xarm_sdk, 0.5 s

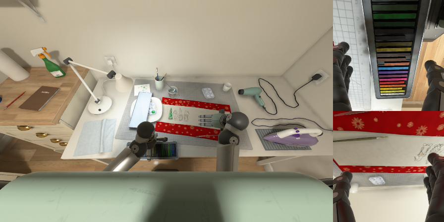R 453 -278 891, 50 1 -87, -1 100 1, 126, tips 0 -73 145, 23 72 147, 0 72 147, -23 72 147. L 321 93 808, 0 2 -100, -100 6 0, 126, tips 0 74 145, 23 -72 147, 0 -72 146, -23 -72 147. Base. Head 0 56. Camera 123 0 1482, 56 0 -83, 0 -100 0
right.set_servo_cartesian([453.4, -278.3, 890.8, 179.6, 30.0, -179.8])
right.set_gripper_position(850)
right.move_thumb(0.0, -73.5, 145.0)
right.move_index(23.0, 71.6, 147.0)
right.move_middle(0.0, 71.6, 147.0)
right.move_ring(-23.0, 71.6, 147.0)
left.set_servo_cartesian([321.3, 92.6, 807.8, -179.9, 1.1, -93.7])
left.set_gripper_position(850)
left.move_thumb(0.0, 73.6, 144.9)
left.move_index(23.0, -71.8, 147.0)
left.move_middle(0.0, -71.8, 146.3)
left.move_ring(-23.0, -72.3, 146.9)
base.move(0.0, 0.0, 0.0)
head.move(0.1, 55.9)

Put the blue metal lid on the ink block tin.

right.set_servo_cartesian([453.2, -278.3, 890.9, 179.6, 30.0, -179.8])
right.move_thumb(0.0, -73.5, 144.9)
right.move_index(23.0, 71.5, 147.1)
right.move_middle(0.0, 72.4, 146.8)
right.move_ring(-23.0, 72.4, 146.8)
left.set_servo_cartesian([350.6, 112.5, 815.6, -176.6, 6.0, -113.2])
left.move_thumb(0.0, 73.7, 144.7)
left.move_index(23.0, -71.7, 147.0)
left.move_middle(0.0, -71.9, 146.2)
left.move_ring(-23.0, -71.4, 147.1)
base.move(-0.1, 0.0, 0.0)
